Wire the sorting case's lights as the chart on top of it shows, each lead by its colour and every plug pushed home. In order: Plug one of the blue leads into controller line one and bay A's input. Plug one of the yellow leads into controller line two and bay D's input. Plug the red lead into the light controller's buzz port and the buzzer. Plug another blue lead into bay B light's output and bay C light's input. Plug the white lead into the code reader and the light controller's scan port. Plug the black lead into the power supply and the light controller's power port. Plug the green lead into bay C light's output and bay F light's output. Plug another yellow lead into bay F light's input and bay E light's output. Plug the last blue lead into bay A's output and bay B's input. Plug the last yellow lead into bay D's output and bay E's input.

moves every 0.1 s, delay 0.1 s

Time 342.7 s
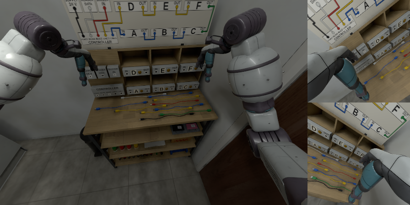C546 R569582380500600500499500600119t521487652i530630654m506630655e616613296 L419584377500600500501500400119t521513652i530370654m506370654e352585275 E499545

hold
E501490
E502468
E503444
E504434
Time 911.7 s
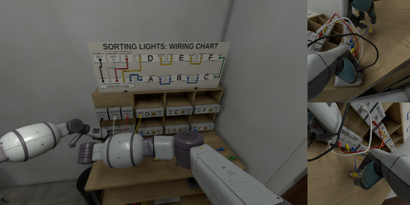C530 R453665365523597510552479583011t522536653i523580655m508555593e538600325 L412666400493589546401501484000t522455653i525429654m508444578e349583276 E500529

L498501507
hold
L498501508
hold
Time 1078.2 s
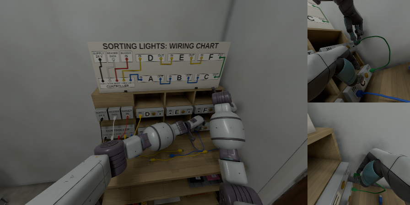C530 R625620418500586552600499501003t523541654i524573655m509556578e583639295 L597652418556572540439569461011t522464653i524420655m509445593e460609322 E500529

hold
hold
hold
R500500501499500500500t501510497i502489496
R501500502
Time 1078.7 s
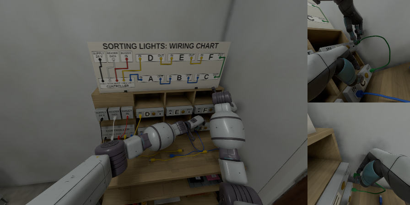C530 R625620418500586552600499501003t523541654i524573655m509556578e583639295 L597652418556572540439569461011t522464653i524420655m509445593e460609322 E500529

R501499503499499500500
R501499503498499501500
R501499504498499501500
R501498504498499500500
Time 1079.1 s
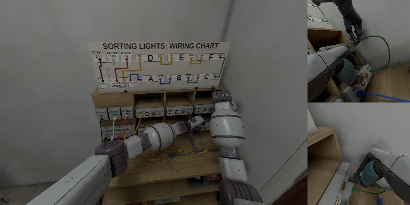C530 R625620419499587549600500502003t523541653i524572655m509556578e583637297 L597652418556572540439569461011t522464653i524420655m509445593e460609322 E500529

R501499504498498500500
R501499504498498500500
R501500503
R500499502499500501500
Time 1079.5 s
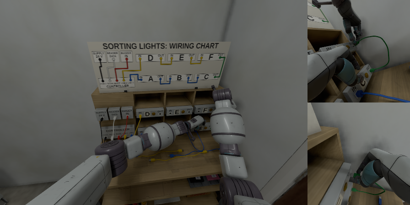C530 R626620421498588547600500504003t523541653i524572655m509556578e584635298 L597652418556572540439569461011t522464653i524420655m509445593e460609321 E500529

hold
R500499501500500500500
hold
hold
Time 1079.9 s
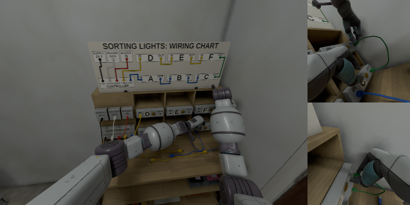C530 R626619421497589546600501504003t523541653i524572655m509556578e584635299 L597652418556572540439569461011t522464653i524420655m509445593e460609321 E500529

hold
R500500500500499500500
R500500501
hold
R500500502501499500500
R500501502
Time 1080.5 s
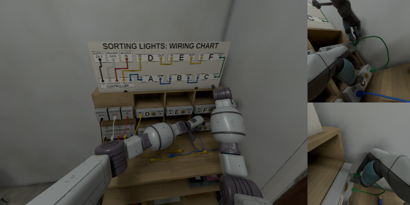C530 R626619421497588547600501505003t523541653i524572655m509556578e584635299 L597652418556572540439569461011t522464653i524420655m509445593e460609322 E500529

R500501502
hold
R499500502 L500500500
hold
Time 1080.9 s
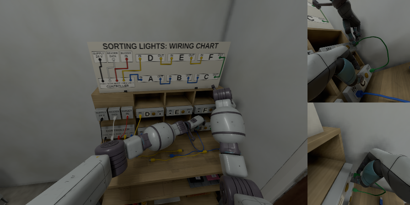C530 R626620422496588547600501506003t523541653i524572655m509556578e584635299 L597652418556572540439569461011t522464653i524420655m509445593e460609322 E500529

R500500502t501512497i501488496
Rt501514496i502486495
Rt502516495i503484494
Rt502518494i503482493
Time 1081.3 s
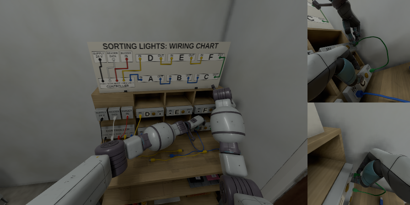C530 R626619423496588547600501506002t522541653i524572655m509556578e584634299 L597652418556572540439569461011t522464653i524420655m509445593e460609322 E500529

Rt503521493i504480492
Rt503524491i504476490
Rt504525491i505475489
R499500502t503523492i504477491
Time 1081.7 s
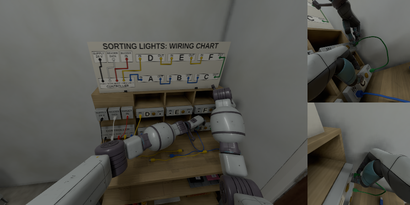C530 R626619423497588547600501506001t523542653i527572655m509556578e584634299 L597652418556572540439569461011t522464653i524420655m509445593e460609322 E500529

R499500503t503523492i501475489
R498501504t502521492i495481491
R499501503t504514495i502486494
R499500503t505516494i503485493
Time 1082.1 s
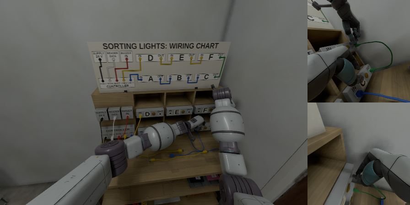C530 R626620423496588547600501506000t519550651i526564652m509556578e584634300 L597652418556572540439569461011t522464653i524420655m509445593e461609321 E500529

R500501503t505517493i502483492
R500502503
Rt503496502i499506502m500498515
Rt504506499i501496499m500498512
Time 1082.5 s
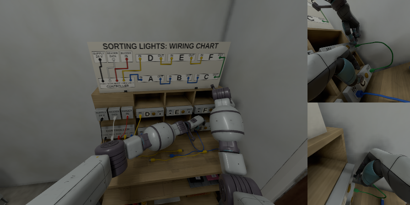C530 R626620424496588547600501506000t519550651i525565653m509555582e584633300 L597652418556572540439569461011t522464653i524420655m509445593e460609322 E500529

Rt505516495i503487494m500500505
Rt504521492i503480491m500500496
Rt501497502i498504502m500500504
Rt502498502i499503502
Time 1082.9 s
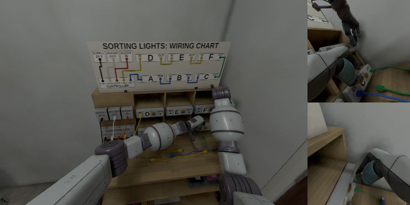C530 R626620424496588547600501506000t519552651i525565653m509554586e584633300 L597652418556572540439569461011t522464653i524420655m509445593e460609321 E500529

Rt503499502i500501502
Rt501502501i500497501
Rt501504499i501495499
Rt502516495i503484494m500500497
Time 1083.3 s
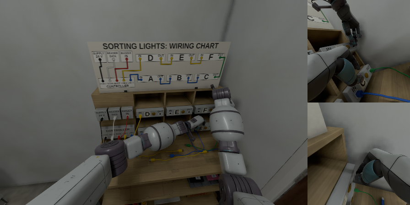C530 R626620424496588547600501506000t521550653i525567655m509554593e584633300 L597652418556572540439569461011t522464653i524420655m509445593e460609321 E500529

Rt503525490i504476489m500499496
Rt503519492i503481492 L499500499
Rt502503497i500497497m500500501 L498499498
R500500499t500486500i497513500m500501503 L496499497501500501500
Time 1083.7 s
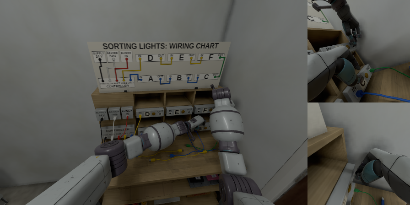C530 R626620424496588547600501506000t521552653i526565655m509553589e584633300 L597652418556572540439569461011t522464653i524420655m509445593e460609321 E500529

R500500497t501482501i497519501 L494498496
R499500495i497515501 L491497494501501501500
R499500495 L488496492501502502500
R499499494 L484496490502502502500
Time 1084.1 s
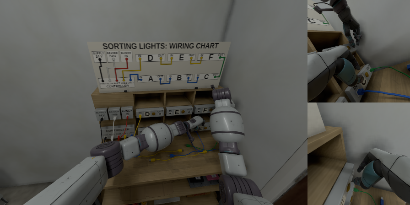C530 R625620423496588547600501506013t521534653i523582655m509555592e584635299 L593650415555573541437568463011t522464653i524420655m509445593e454610322 E500529

R499499493 L481496488502502502500
R499500492 L478495486502502503500
R499500491 L476492485503503504500
R498501490500499500500 L473493484503503504500
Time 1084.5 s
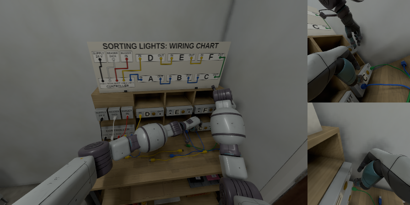C530 R625619419496588547600501506014t522533653i523582655m509555592e584636297 L584648410553573543433567468011t522464653i524420655m509445593e441610321 E500529

R496503489500498500500 L471495485503503504500
R496502489500497500500 L470497487503503504500
R496503489501496500500 L470497489503503504500
R495504489501496500500 L469498489503503504500
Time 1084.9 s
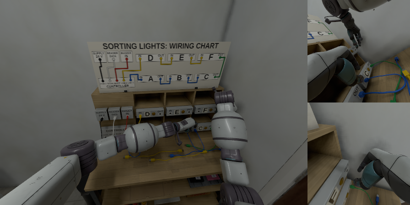C530 R623621415495588548599501510014t522533653i523582655m509555592e584640293 L571646404550574545428564474011t522464653i524420655m509445593e426607320 E500529

R495504488501496500500e504510486 L469497489503504504500
R495503488501496500500 L469497489503504505500
R496503488501496500500 L469498489503503505500
R495506488500495500500 L470500489502503504500
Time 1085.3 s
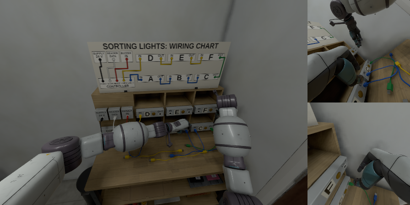C530 R621622410492587549599500516014t522533653i523582655m509555592e585645287 L558645400547575547423561480011t522464653i524420655m509445593e412601320 E500529

R493507488500494500500 L470500490503503504500
R490509488501492500500 L470498489503503504500
R486514489501489500500 L471502487503503504500
R483516488500487500500 L472501487503503504500
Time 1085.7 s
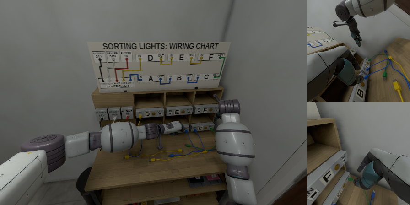C530 R616627405487587548596500528014t522533653i523582655m509555592e586650280 L545645395545575549419557486011t522464653i524420655m509445593e400596317 E500529

R482516487500487500500 L473501486503503505500
R482516487500486501500 L473501486503503505500
R481517488500486501500 L473502487502503504500
R481517488500486500500e507510477 L474501488502503504500
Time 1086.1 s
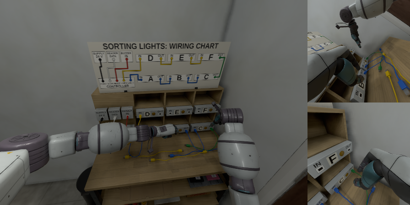C530 R608633400477587544589500546014t522533653i523582655m509555592e586656270 L533646389542575551415553492011t522464653i524420655m509445593e389590313 E500529

R480517488500486500500 L474501488503503504500
R481517490500486501500 L476501489503503504500
R480518493500486501500 L480502491
R480519496500486501500 L485501493501501502500
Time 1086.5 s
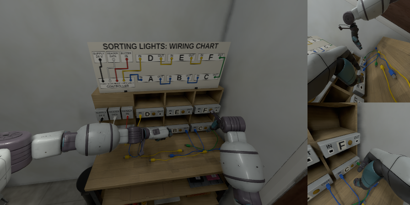C530 R599641395469587539578499563014t522533653i523582655m509555592e589659262 L523646384540575552413549497011t522464653i524420655m509445593e381585309 E500529

R479521497500485501500 L487502494501501502500
R479520498500485501500 L488500495501502502500
R480519498501486501500 L487501495501502502500
R480520497501486501500 L487502494501501502500
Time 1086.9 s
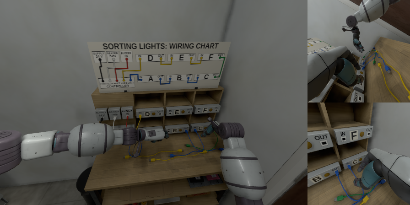C530 R590649394461587532563499578014t522533653i523582655m509555592e590661256 L517647382539575553411546500011t522464653i524420655m509445593e376582307 E500529

R479521497500486501500 L487502494501501502500
R479519498500487501500 L488500495501501502500
R479519499500487501500 L490500495501501502500
R481519499500488501500 L493501496501501501500
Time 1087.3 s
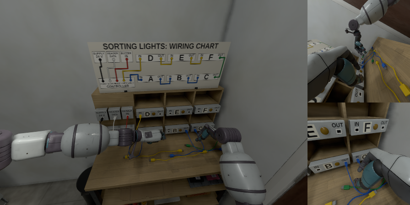C530 R581657393455586523546500589014t522533653i523582655m509555592e592662253 L512647380538575554410544502011t522464653i524420655m509445593e373579305 E500529

R482518499500489501500
R483516499500491501500 L499501500
R486514500500493501500
R489511500500494501500
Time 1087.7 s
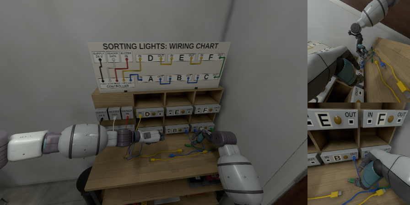C530 R573664392452586517533500594014t522533653i523582655m509555592e593662252 L511648379538575554410544503011t522464653i524420655m509445593e372579304 E500529

R491509500500495500500
R493506500500497500500
R495503501500498500500
hold
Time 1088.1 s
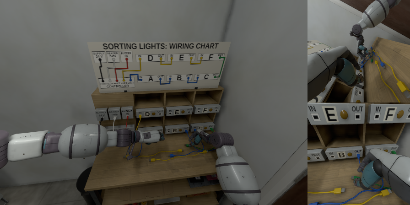C530 R570667392451586514528500596014t522533653i523582655m509555592e593662252 L511647379538575554410544503011t522464653i524420655m509445593e372579304 E500529

hold
R500501500
R498502500499500497500
R497503501497500494500
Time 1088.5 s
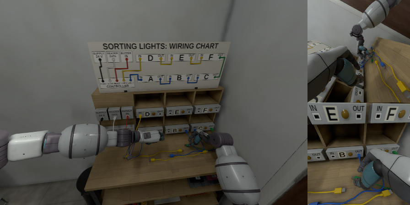C530 R570667392451586514528500596014t522533653i523582655m509555592e593662252 L511647379538575554410544503011t522464653i524420655m509445593e372579304 E500529

R496502502497501492500
R496503502497501491500 L500500500
R496503501497500491500
R497503501497500491500
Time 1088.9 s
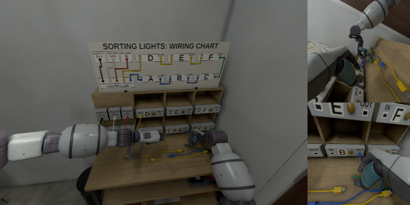C530 R569669393462592510529501596014t522533653i523582655m509555592e593661254 L511648379538575554410544503011t522464653i524420655m509445593e372579304 E500529

R497503501498500491500
R498504501498500492500
R499504501498500495500
R500504501
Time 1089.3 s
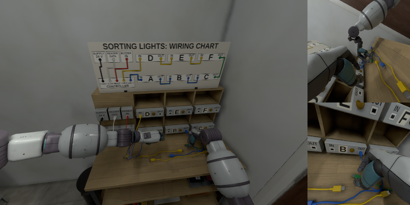C530 R568671393473596507529501596014t522533653i523582655m509555592e593659258 L511647379538575554410544503011t522464653i524420655m509445593e372579304 E500529

R501505500
R501505500
R502505500
R501504500
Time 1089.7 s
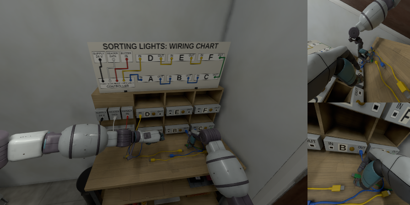C530 R569673393473596506529502596014t522533653i523582655m509555592e593660258 L511647379538575554410544503011t522464653i524420655m509445593e372579304 E500529

R501504499
R500503499
R500503500
hold
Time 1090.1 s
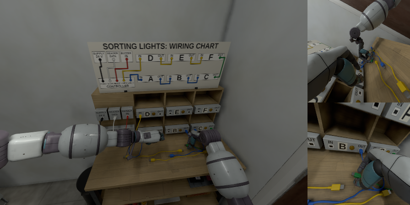C530 R569674393473596506529502596014t522533653i523582655m509555592e593660257 L511647379538575554410544503011t522464653i524420655m509445593e372579304 E500529

R500502500
R500503500
hold
hold
R501503500500502500500
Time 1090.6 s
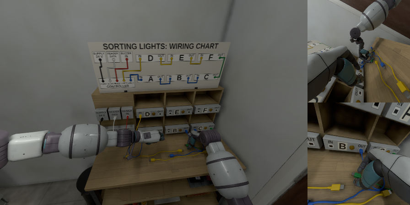C530 R569674393473596507529501596014t522533653i523582655m509555592e593660257 L511647379538575554410544503011t522464653i524420655m509445593e372579304 E500529

R501504499500504500500
R501504499t499501500
hold
hold
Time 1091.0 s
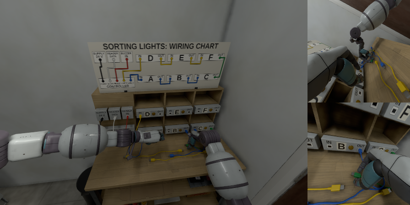C530 R569674393473596508532501595014t522534653i523582655m509555592e592661256 L512648379538575554410544503011t522464653i524420655m509445593e372579304 E500529

Rt499504500i500497500
Rt499505500i500496500
Ri500495500
Rt499506499i500495500
Rt499507499i501495500
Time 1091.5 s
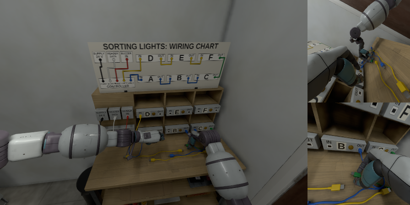C530 R569674393473596507532502595010t522536654i523578655m509555592e592661257 L512647379538575554410544503011t522464653i524420655m509445593e372579304 E500529

Ri501495500
Ri501495500
Rt499501500i500494500
Rt499503499i500496499
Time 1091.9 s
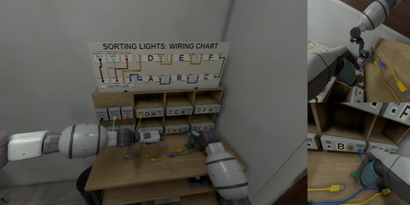C530 R569674393474596508532501595004t522540653i524574656m509555592e592661256 L511647379538575554410544503011t522464653i524420655m509445593e372579304 E500529

Rt500508498i501491497m500500497
Rt501513497i502487496m500499496
hold
Rm500500496
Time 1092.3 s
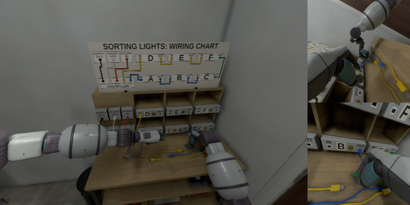C530 R569674393474596508532501595001t522541653i524573655m509554589e592661256 L511647379538575554410544503011t522464653i524420655m509445593e372579304 E500529

Rm500500496
Rm500500496
Rm500500496
hold
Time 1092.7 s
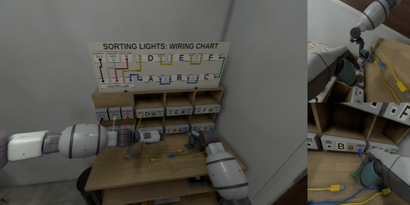C530 R569674393474596508532501595001t522541653i524572655m509554584e592661256 L511647379538575554410544503011t522464653i524420655m509445593e372579304 E500529

Rt501512497m500500496
Rt501511497i502489496
R500504500500500501500t501510498i502490497m500501497
R500504500500500503500t500509498
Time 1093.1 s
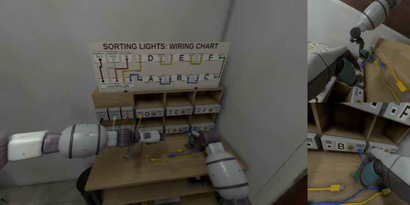C530 R569674393473596508532501595001t522542653i524573655m509554580e592661256 L511647379538575554410544503011t522464653i524420655m509445593e372579304 E500529

R501504500501500504500i501491498m500501499
R501504500501500505500t500508498
R501504500501500506500
R501504500501500506500
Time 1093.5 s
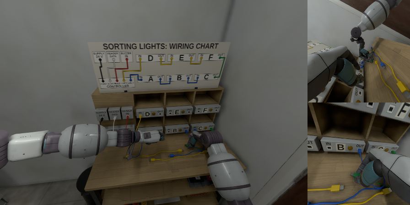C530 R570674393467594509532502595002t521541654i524573656m509555579e592661255 L511647379538575554410544503011t522464653i524420655m509445593e372579304 E500529

R500504500501501505500
R500504500501501505500m500500501
R500505500501500506500
R501505500501500505500
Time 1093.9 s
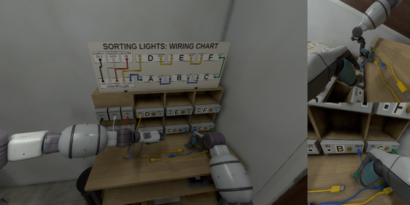C530 R570674393461591511533503595002t521541654i524573656m509555579e591662254 L511647379538575554410544503011t522464653i524420655m509445593e372579304 E500529

R500505500501500504500
hold
R499504501
hold
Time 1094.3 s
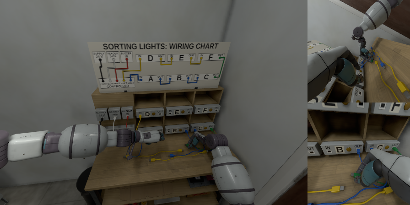C530 R570674393457589512532503595002t521541654i524572656m509555580e591662253 L511647379538575554410544503011t522464653i524420655m509445593e372579304 E500529

hold
R499503500t501512497i502488496m500500501
R499502500t502515496i503485495
R498499500t502516496i503484495m500500499
R498496499499499500500
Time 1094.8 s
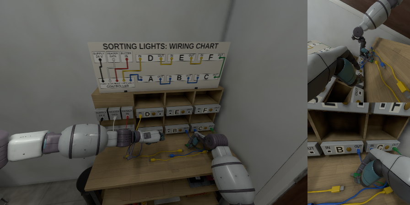C530 R570674393457589512532503595001t521542654i525572656m509555580e591662252 L511647379538575554410544503011t522464653i524420655m509445593e372579304 E500529

R498493498t501513496i501486495
R499491497498499500500t501510498i501489497
R500491494498497500500t501509498i501491498
R501492491499496500500m500500501
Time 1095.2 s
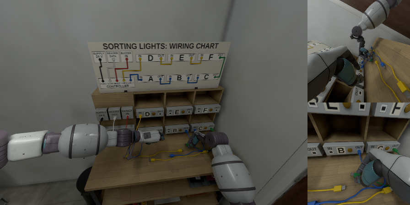C530 R569671391456590509530505595002t521542654i524573656m509555579e593661254 L511647379538575554410544503011t522464653i524420655m509445593e372579304 E500529

R501494489500495500500
R502494487500494501500i502490497
R503494487500494501500
R503496487499494500500
